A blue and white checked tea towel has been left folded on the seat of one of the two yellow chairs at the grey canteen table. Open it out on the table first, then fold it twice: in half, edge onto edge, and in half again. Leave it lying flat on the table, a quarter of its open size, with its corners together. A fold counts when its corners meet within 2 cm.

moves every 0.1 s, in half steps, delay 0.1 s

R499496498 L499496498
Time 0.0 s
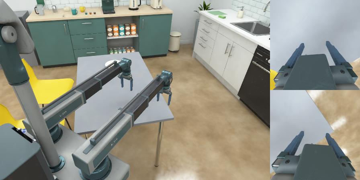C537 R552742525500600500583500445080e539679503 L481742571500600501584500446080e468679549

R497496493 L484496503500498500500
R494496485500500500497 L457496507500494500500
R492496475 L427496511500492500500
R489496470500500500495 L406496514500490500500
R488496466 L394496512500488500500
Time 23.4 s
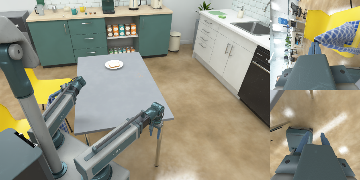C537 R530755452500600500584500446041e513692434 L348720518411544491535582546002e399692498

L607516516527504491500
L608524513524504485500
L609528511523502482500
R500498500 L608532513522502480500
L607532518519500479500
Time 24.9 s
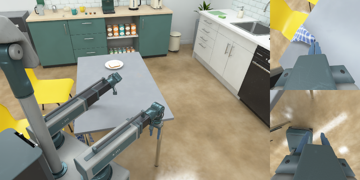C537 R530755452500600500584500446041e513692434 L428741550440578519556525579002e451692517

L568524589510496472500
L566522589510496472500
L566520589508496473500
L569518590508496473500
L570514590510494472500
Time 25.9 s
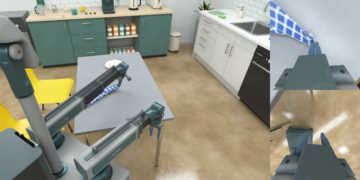C537 R530755452500600500584500446041e513692434 L466751598483594531550481585002e464692556

L604468530535500481500
L595464519534500483500
L558472508521500489500
L520486500
L500494500502502499500
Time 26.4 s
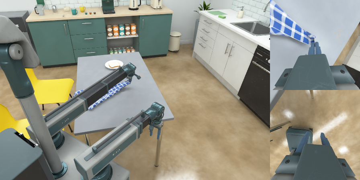C537 R530755452500600500584500446041e513692434 L489745606497584554545453576002e477692551

hold
hold
hold
hold
L497496499
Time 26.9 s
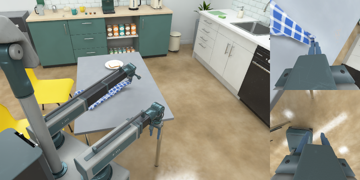C537 R530755452500600500584500446041e513692434 L489745606498584554545452575002e476692551

hold
L497494499502500499500
hold
hold
L499496498
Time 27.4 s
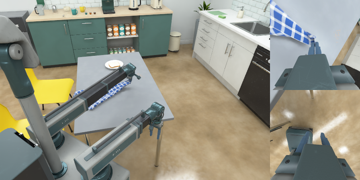C537 R530755452500600500584500446041e513692434 L489745606498584555545452575002e476692551

hold
hold
hold
hold
L539478501515500494500
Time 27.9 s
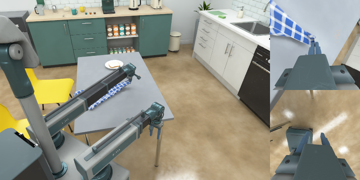C537 R530755452500600500584500446041e513692434 L489745606498584555545452575002e476692551

L581458501529500488500
L602444496537500484500
L602442490536502483500
L601442481533504480500
L600448471526506480500
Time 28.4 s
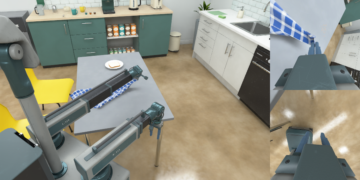C537 R530755452500600500584500446041e513692434 L508736606506569572539432562002e489692541

L600464458516508482500
L596482444505508485500
L590500436496508491500
L584514428489508500500
L576526422484510509500
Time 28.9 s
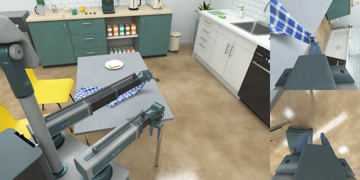C537 R530755452500600500584500446041e513692434 L535730594519559578532421552002e504692527

L565536416480510515500
L552544413475510517500
L540546414471512519500
L526538428474510515500
L513526449479506511500
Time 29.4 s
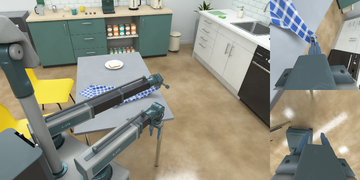C537 R530755452500600500584500446041e513692434 L551739574518573566545434561002e521692517

L505514472
L501502491496502502500
L497498499
L496496502500500500500
hold
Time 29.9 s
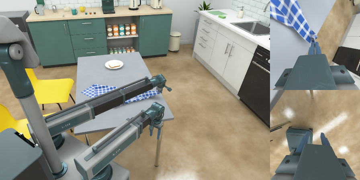C537 R530755452500600500584500446041e513692434 L554744565515582556552445566002e524692515

hold
hold
L498496501
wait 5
L499498498500500500540
hold
hold
L497496499
L497496499500500500500
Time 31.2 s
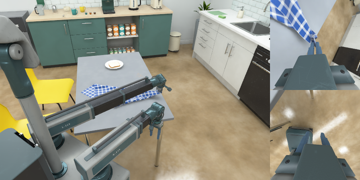C537 R530755452500600500584500446041e513692434 L554744565515582556552446566013e524692516

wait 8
L499496498
hold
hold
hold
R497496499505500502500 L473496503502508506500
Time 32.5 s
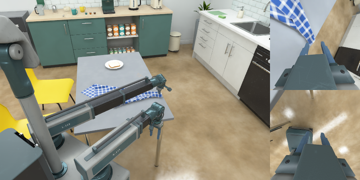C537 R530755452500600500584500446041e513692434 L554744565515582556552446566042e524692515

R498496501510500504500 L446496505503516512500
R494494502514500507500 L421496507504524516500
R490494507516500508500 L408498508504530520500
R486492508516500508500 L401498511504532520500
R483492511516500506500 L401498511504532520500
